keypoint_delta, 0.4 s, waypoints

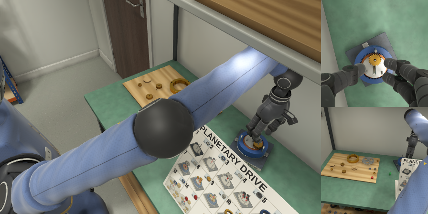R 365 707 558, 0 100 0, -92 0 -39, 32, tips 0 -28 177, 15 27 178, -15 26 178. Base. Camera 844, -1 71 71, 100 2 0

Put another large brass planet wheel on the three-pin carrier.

R376513598508499498490499502t500497500i500504500m500504500 B500500500
